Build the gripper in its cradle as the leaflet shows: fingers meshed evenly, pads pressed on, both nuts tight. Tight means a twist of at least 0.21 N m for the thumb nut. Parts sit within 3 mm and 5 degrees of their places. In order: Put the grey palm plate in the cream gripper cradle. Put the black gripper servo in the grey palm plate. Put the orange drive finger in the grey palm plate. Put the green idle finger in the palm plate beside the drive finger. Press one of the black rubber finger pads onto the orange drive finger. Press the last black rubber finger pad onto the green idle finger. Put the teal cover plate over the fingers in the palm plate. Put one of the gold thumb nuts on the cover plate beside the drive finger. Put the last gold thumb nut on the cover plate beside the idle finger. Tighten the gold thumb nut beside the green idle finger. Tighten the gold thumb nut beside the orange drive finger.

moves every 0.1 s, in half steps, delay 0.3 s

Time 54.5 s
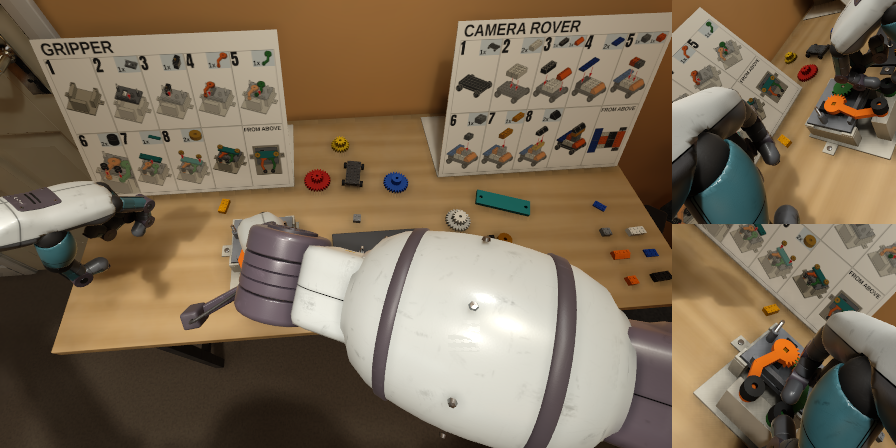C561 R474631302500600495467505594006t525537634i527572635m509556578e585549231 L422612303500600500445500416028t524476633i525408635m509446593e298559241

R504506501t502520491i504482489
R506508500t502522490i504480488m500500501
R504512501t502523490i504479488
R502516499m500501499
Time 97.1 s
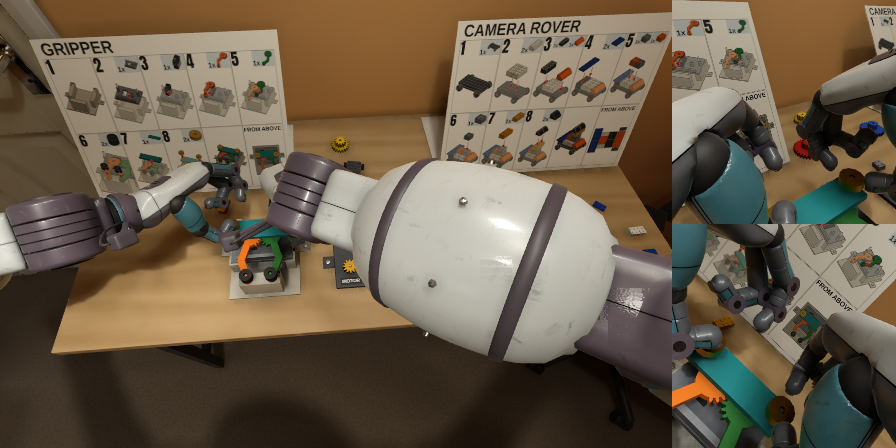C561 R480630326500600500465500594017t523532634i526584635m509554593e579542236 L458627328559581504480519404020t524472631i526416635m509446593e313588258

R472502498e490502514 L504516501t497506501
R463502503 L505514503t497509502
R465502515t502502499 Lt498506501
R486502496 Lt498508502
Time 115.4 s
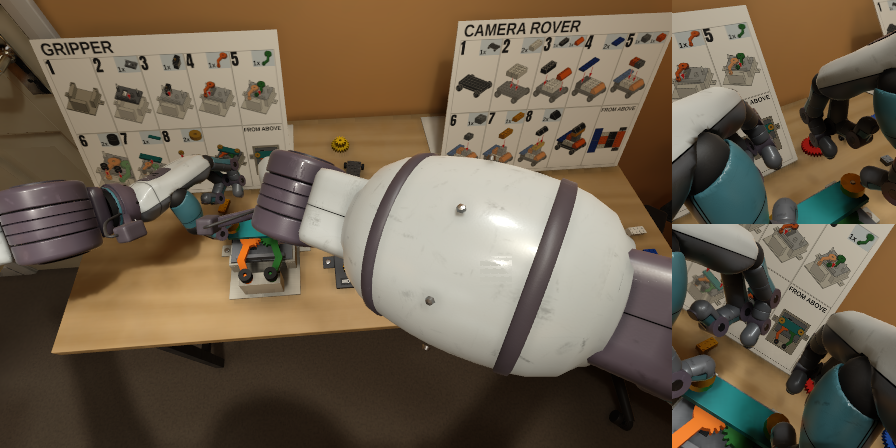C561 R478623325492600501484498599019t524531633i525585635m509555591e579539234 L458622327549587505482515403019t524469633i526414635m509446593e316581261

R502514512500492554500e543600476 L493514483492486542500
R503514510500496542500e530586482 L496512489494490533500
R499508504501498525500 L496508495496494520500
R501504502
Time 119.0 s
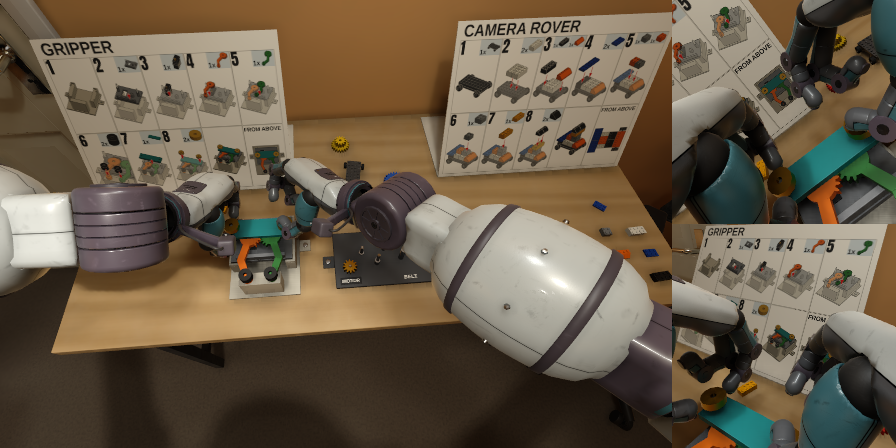C561 R475627329442581495465480592016t525533633i526584636m509554593e593567226 L454630321500600500494500400017t524468633i526416636m508446593e338565272

L536502493i500502499
L538502486
L528502477i501505499
L516502497e521492506
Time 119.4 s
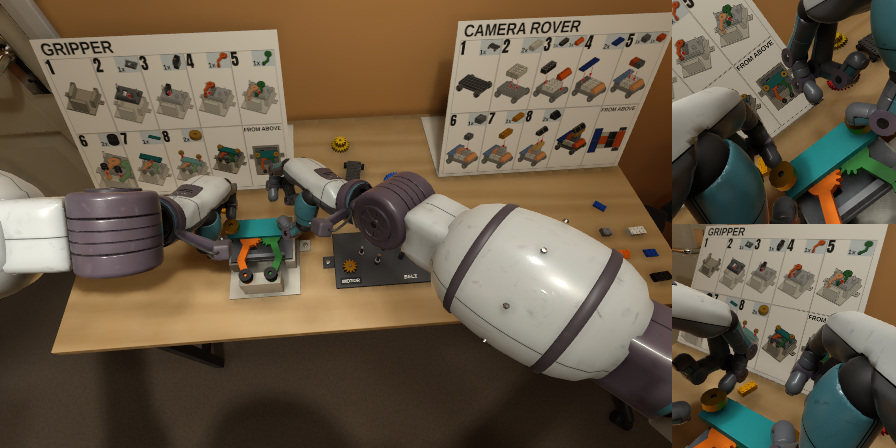C561 R475626329442581495465480592016t524532633i526584636m509554593e593567227 L453630320501600500494500400018t524468633i525413636m508446593e337564272

L507502544i501506498e512496505
Rt495496503 L495500558i500502499
Rt496495503 L480504529i500499500
L468502504
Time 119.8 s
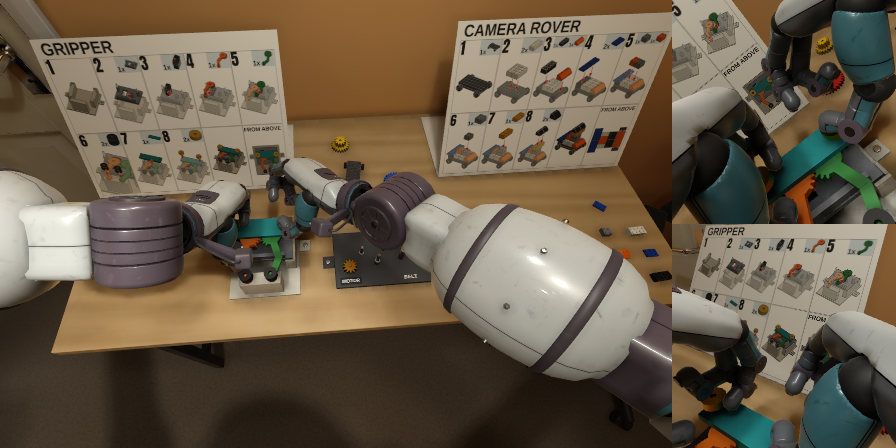C561 R475626329442581495465480592016t524533633i526584636m509554593e593567227 L459630318500600500494500400017t524468633i526417635m508446593e342564274

L461502502
Rt495495502 L463502516t498498499
L469504529t497498499e476498489
L482504508
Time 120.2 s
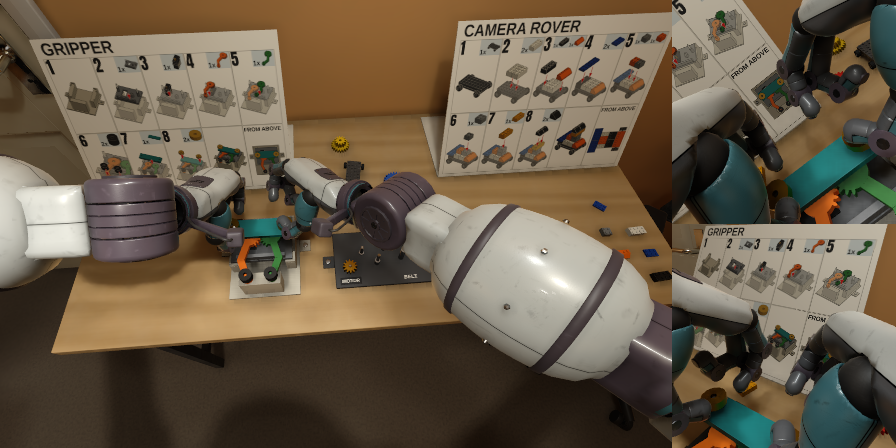C561 R475626329442581495465480592016t524533633i526584636m509554593e593567227 L455630323500600500494500400018t526469634i526417635m508446593e340564273

L494502462t499497498
L508502445t500499499
L522500476t501500500
L534502500e534494515
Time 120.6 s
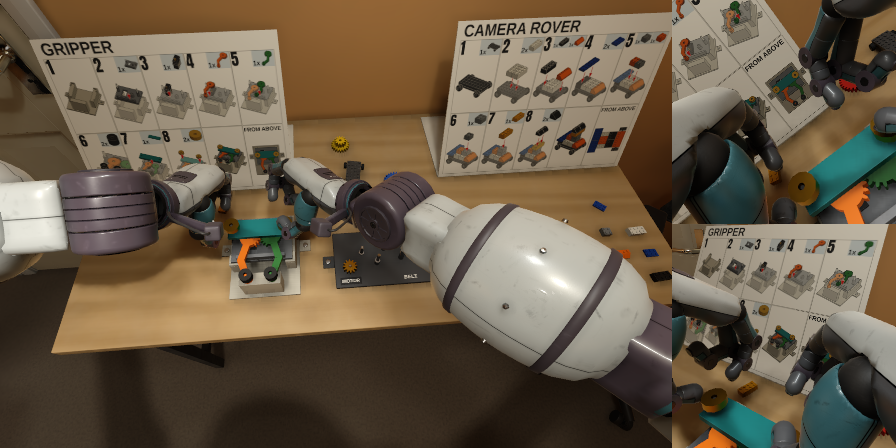C561 R475626329442581495465480592017t524532633i526584636m509554593e593567227 L449631324500600500494500400016t523468633i526416635m508446593e335564271

Rt497496502 L542504500e541492517
L538504488e536494514
Rt496496501 L529502478i500504499e524496509
Rt496497501 L516502499i500505499e519498507
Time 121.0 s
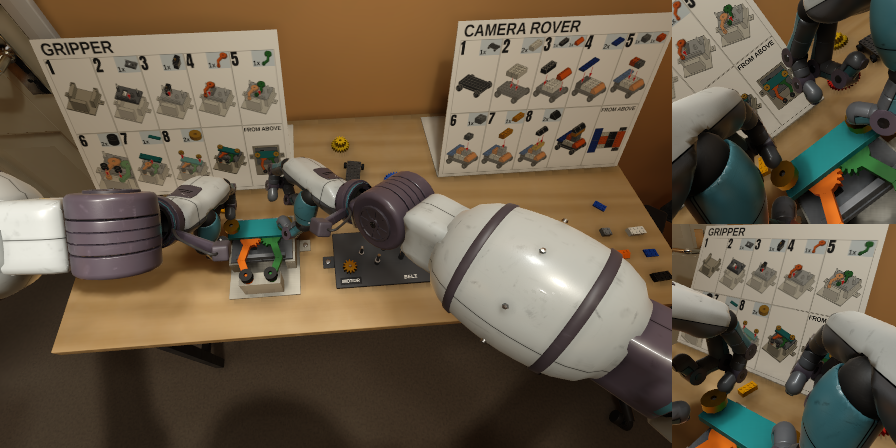C561 R475626329442581495465481592017t524532633i526584636m509554593e593567227 L454630319501600500494500400018t524467633i525413636m508446593e337564272

Rt496497501 L507502544i500505499e514504506
Rt496497500 L493502559e503504501
L479502527i500499500
Rt496498500 L467502502
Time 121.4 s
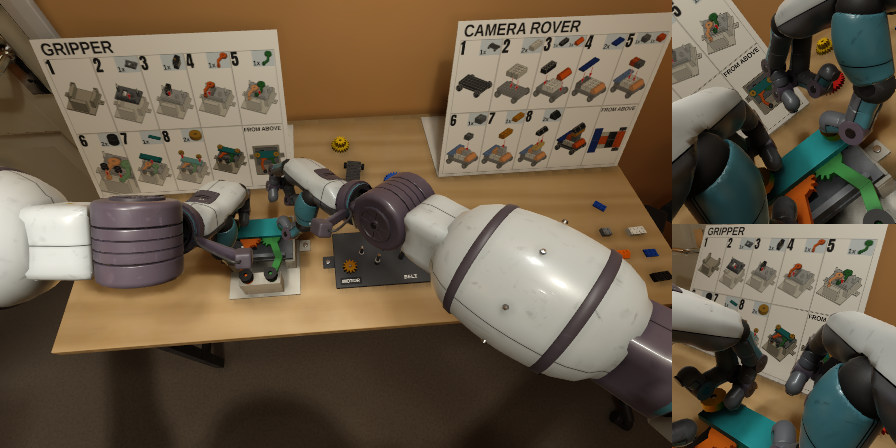C561 R475627329442581495465480592016t524532632i526584636m509554593e593567227 L459630318500600500494500400016t524468633i526417635m508446593e342564274

L461502504
Rt496497501 L463502516
Rt496496501 L471504528t497498499
L482504508e485496492
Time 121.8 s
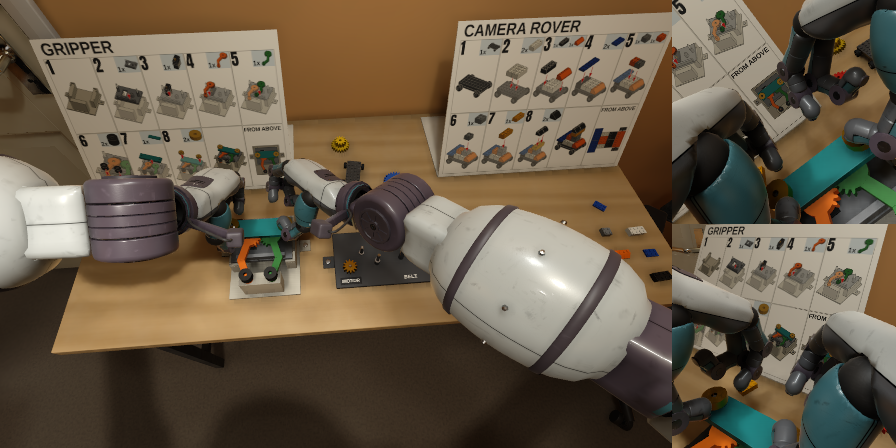C561 R475627329442581495465480592016t524532630i526584636m509554593e593567227 L455630323500600500494500400018t526469634i526416635m508446593e340564273

Rt497495501 L493506464t499496498e489492493
L509504447t500499499e499492498
L521500474
L534502500t501501500
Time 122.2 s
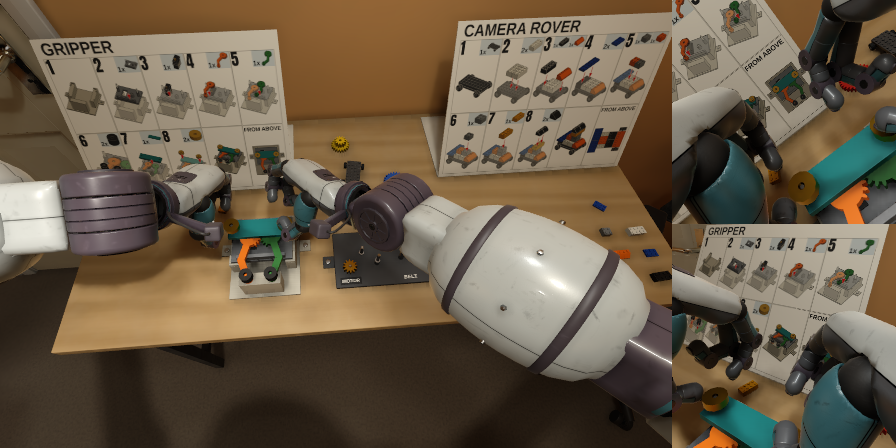C561 R474627329442581495465480592018t524531630i526584636m509554593e593567227 L449631324500600500494500400016t523468633i526416635m508446593e335565271

Rt497496502 L540502500
L538502488
Rt496496502 L528500476i501504499
L518500497i501505499
